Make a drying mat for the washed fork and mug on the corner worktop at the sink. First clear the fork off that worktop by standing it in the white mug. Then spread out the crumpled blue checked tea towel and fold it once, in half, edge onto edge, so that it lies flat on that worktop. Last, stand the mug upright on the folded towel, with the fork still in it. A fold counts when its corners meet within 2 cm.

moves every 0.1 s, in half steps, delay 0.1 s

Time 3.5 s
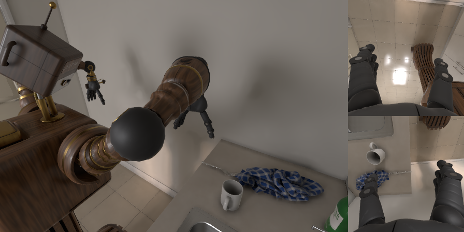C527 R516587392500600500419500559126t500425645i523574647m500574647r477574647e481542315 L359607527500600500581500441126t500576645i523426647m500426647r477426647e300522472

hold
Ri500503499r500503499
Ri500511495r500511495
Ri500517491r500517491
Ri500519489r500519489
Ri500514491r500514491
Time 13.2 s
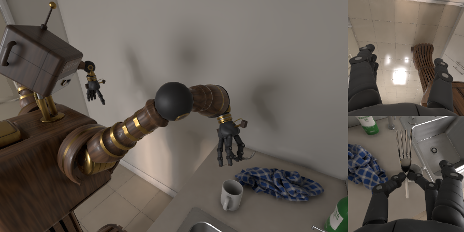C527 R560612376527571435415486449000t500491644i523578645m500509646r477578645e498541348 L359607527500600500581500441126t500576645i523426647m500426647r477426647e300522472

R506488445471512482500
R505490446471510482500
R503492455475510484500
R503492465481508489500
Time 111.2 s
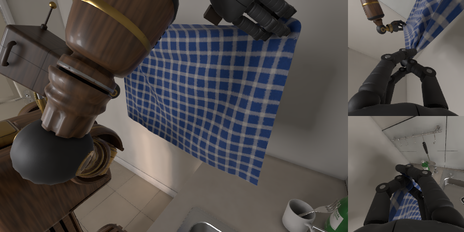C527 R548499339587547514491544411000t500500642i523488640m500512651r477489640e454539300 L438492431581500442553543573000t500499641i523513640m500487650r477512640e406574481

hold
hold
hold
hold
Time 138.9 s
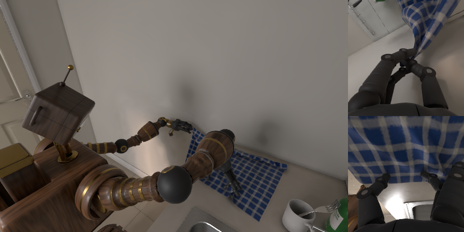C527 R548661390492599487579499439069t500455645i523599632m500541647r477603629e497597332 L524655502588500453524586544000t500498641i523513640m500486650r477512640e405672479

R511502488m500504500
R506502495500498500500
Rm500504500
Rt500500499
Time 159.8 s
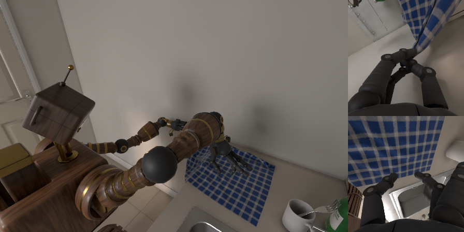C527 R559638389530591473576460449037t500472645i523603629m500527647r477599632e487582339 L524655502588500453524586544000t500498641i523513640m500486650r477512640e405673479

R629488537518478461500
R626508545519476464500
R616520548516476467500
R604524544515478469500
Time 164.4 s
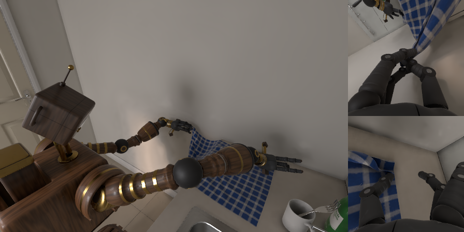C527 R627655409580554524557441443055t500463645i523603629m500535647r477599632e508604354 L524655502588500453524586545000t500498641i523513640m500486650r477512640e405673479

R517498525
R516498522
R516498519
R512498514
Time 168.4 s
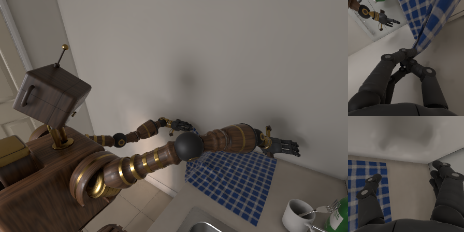C527 R628636415579556525559439448108t500436645i523562647m500561647r477562647e508584360 L524655502588500452524586544000t500498641i523513640m500486650r477512640e404660479

R439456492478478496500t500506500i500489500m500488500r500489500
R427450491476472492500t500506500i500489500m500489500r500489500
R419446493477466488500t500507499i500489500m500488500r500489500
R416446493476466485500t500508499i500489500m500488500r500489500
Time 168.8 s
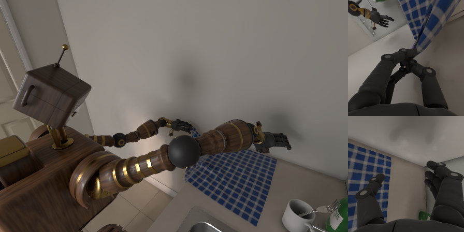C527 R614626414577556530563429470087t500443646i523549647m500548647r477549647e502581340 L524655502588500452524586544000t500498641i523513640m500486650r477512640e404660479

R419448495480468480500t500509499i500489500m500488500r500488500 L500498500500498500500
R423448501484470478500t500509500i500489500m500489500r500488500
R426450503487472478500t500510500i500490500m500495500r500494500
R438456507491478479500t500510500i500495500m500495500r500495500
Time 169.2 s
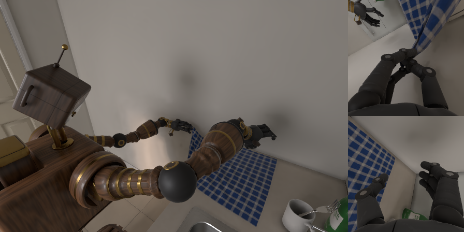C527 R596614413577549541555416496065t500451645i523537647m500534647r477536647e498592320 L524655502588500453524586545000t500498641i523513640m500486650r477512640e404660478

R452462512494484481500t500510500i500496500r500496500
R458466514496486482500t500511500
R458466514499486482500t500502499i500496499m500497499r500497499
R460464510499486482500t500509499i500493499m500494499r500494499
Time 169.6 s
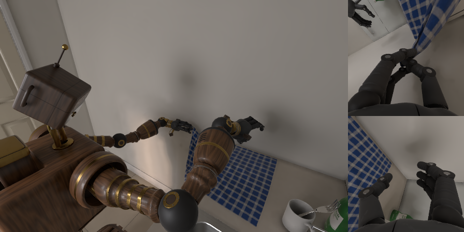C527 R585605416578539549541409506051t500462645i523532647m500531647r477532647e500606314 L524655502588500453524586545000t500498641i523513640m500486650r477512640e404660478

R461466509497488483500t500502500i500499500m500499500r500499500
R471474509498492486500t500509499i500497500m500497500r500497500e539622538
R479480515499494492500t500502500i500503500m500503500r500503500e545628567
R483484517499496494500r500502500
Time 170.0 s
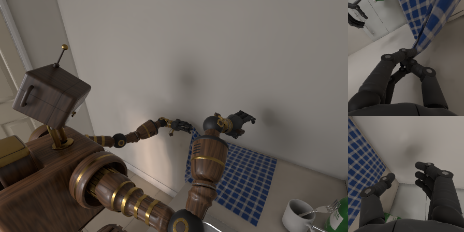C527 R577598418578530555530405510043t500468644i523528647m500528646r477528646e508631322 L524655502588500453524586545000t500498641i523513640m500486650r477512640e404660478

R484482515499498494500m500503500
R482482511498498496500
R482482511500496497500
R486484512501496496500
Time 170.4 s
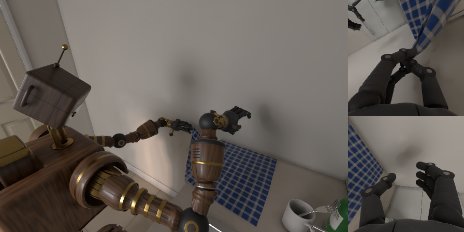C527 R574594422577529557526404512045t500468644i523531646m500531646r477530646e512639332 L524655502588500453524586545000t500498641i523513640m500486650r477512640e404660478

R485484511499498494500
R482482511499498494500
R482480514499496494500
R483482513499496494500
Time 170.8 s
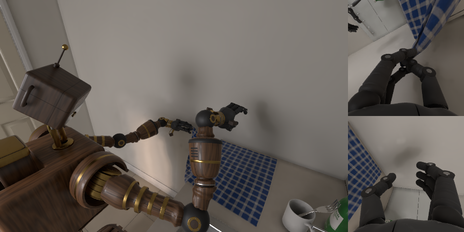C527 R570590424577526559522403513045t500468644i523531646m500531646r477530646e514642339 L524655502588500453524586545000t500498641i523513640m500486650r477512640e404660478

R485484511498496496500
R483482513498498496500
R479476522494498495500
R472470534489496495500
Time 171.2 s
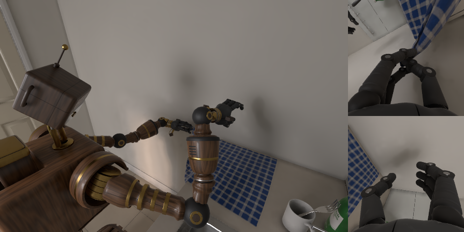C527 R566586427576524560519403516045t500468644i523531646m500531646r477530646e516645351 L524655502588500453524586545000t500498641i523513640m500486650r477512640e404660478

R467464542486496495500 L499500502
R464464543486496495500
R462464542486498495500
R459480542483504490500
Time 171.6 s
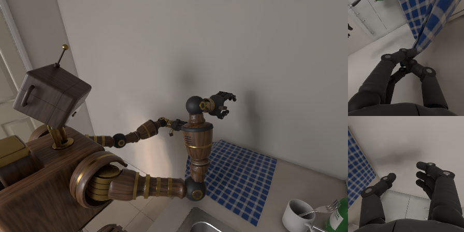C527 R559579437575528561514404526045t500468644i523531646m500531646r477530646e515644381 L524655502588500453524586545000t500498641i523513640m500486650r477512640e404660478

R452504549478512479500
R447520553477518473500
R447534545478520469500
R452558525481518461500
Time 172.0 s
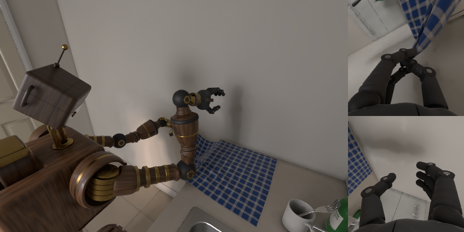C527 R549580447584524549502408540045t500468644i523531646m500531646r477530646e503653408 L524655502588500453524586545000t500498641i523513640m500486650r477512640e404660478

R460578508483518455500
R463584500483516453500
R462584494480516453500
R461582489479516455500
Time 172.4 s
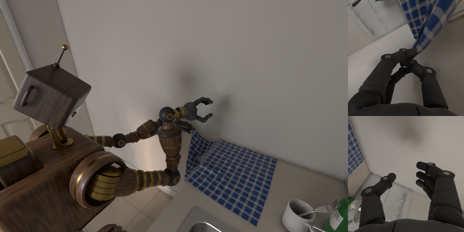C527 R540596449593500537479418554045t500468644i523531646m500531646r477530646e481684410 L524655502588500453524586545000t500498641i523513640m500486650r477512640e404660478

R462582484477514456500
R460584480472514460500
R457584478465516460500
R453586480461518459500
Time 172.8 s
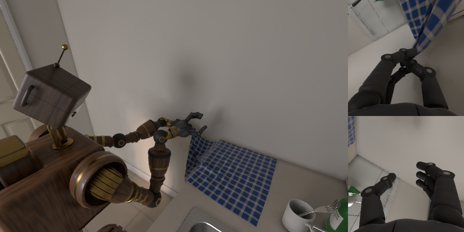C527 R531614445593476529463441572045t500468644i523531646m500531646r477530646e454708395 L524655502588500453524586545000t500498641i523513640m500486650r477512640e404660478

R450590481452518460500
R445592480442518460500
R441596479435516460500
R437600481428514462500
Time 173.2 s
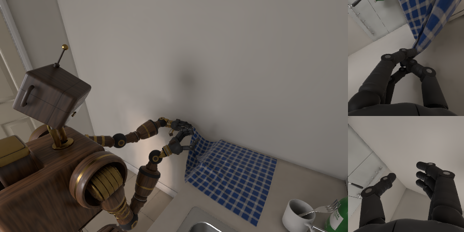C527 R519635440587460530463487592045t500468644i523531646m500531646r477530646e425717372 L524655502588500453524586545000t500498641i523513640m500486650r477512640e404660478

R435604480424514465500
R435610477420512467500
R438618477418510470500
R442624475417508474500
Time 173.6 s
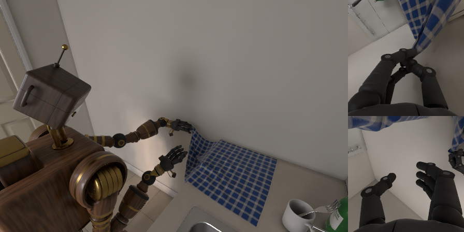C527 R504659436580461546477551583045t500468644i523531646m500531646r477530646e405712344 L524655502588500453524586544000t500498641i523513640m500486650r477512640e404660478

R447632471419508478500
R454642469423506481500
R463648466425506480500
R474648464426510476500
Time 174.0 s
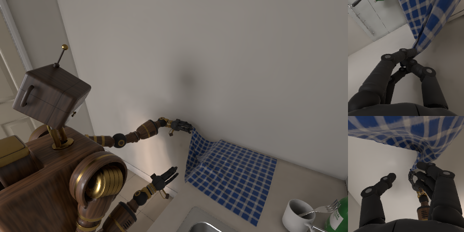C527 R493690430578482560492592538045t500468644i523531646m500531646r477530646e394701326 L524655502588500453524586545000t500498641i523513640m500486650r477512640e404660478

R490642466429516465500
R512630474434522452500
R529612484442524440500
R538586496455524433500
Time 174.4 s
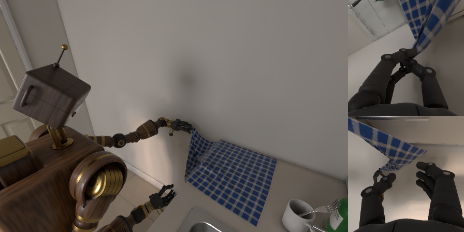C527 R493721423582488556525596485045t500468644i523531646m500531646r477530646e399703325 L524655502588500453524586545000t500498641i523513640m500486650r477512640e404660478

R539560504468520432500
R539540508477518436500
R537526510484516444500
R535516510490514453500
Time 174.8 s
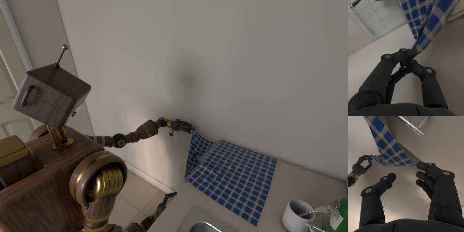C527 R501733424576459550563565458045t500468644i523531646m500531646r477530646e416712337 L524655502588500453524586545000t500498641i523513640m500486650r477512640e404660478

R530510507494512461500
R524504505496510468500
R516502505498508476500
R510500503498504486500
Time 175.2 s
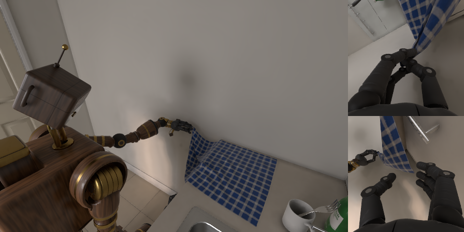C527 R507735425565440546575543450045t500468644i523531646m500531646r477530646e428716347 L524655502588500453524586545000t500498641i523513640m500486650r477512640e404660478

R506498502499502492500
R503500500
hold
hold
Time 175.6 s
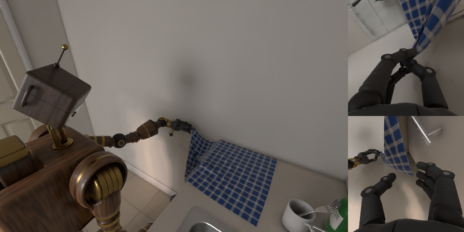C527 R508735425562437546577538448045t500468644i523531646m500531646r477530646e430716348 L524655502588500453524586545000t500498641i523513640m500486650r477512640e404660478

R502498501497500500500
R504498501494500501500
R512496501492498501500
R516494505487496501500
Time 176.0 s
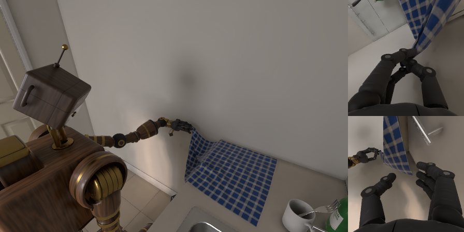C527 R510734426563439549577537447045t500468644i523531646m500531646r477530646e430716346 L524655502588500453524586545000t500498641i523513640m500486650r477512640e404660478

R521494505480496500500
R526492504476496499500
R534490508470496500500
R539490511466494500500
